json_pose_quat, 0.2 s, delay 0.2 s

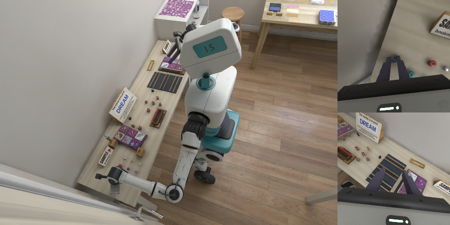R 423 -283 209, 56 32 -77, 50 -87 0, 59. L 415 619 17, 29 17 -94, 50 -87 0, 21. Base. Camera -103 641 1181, 30 -44 -85, -91 -39 -12
{"right": {"position": [0.423, -0.283, 0.209], "rotation": [0.089, -0.907, -0.244, -0.331], "gripper": 0.059}, "left": {"position": [0.415, 0.619, 0.017], "rotation": [0.043, -0.952, -0.255, -0.166], "gripper": 0.021}, "base": [0.000, 0.000, 0.000]}

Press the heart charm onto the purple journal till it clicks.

{"left": {"position": [0.415, 0.614, 0.057], "rotation": [0.048, -0.945, -0.278, -0.165], "gripper": 0.015}}
